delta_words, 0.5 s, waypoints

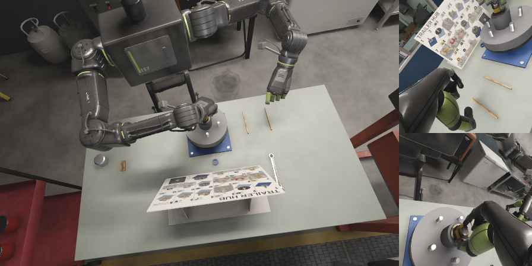R -64 718 386, 2 100 0, 43 -1 90, 18, tips 15 24 124, 15 70 126, 6 44 74, -10 40 66, -21 39 59. L 210 746 476, 1 100 0, 39 0 92, 27, tips 16 -18 107, 16 -76 108, 7 -43 74, -10 -40 66, -21 -39 60. Base. Camera 1761, -10 91 40, 99 11 0

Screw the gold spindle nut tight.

R up 2 tipaway 1 cw 46 close 18t503535486i505464484m500500497r500500497l501500497 L left 1 up 1 tipaway 0 open 1t500500500i500500500m500500499r500500500l500500500 B500500500
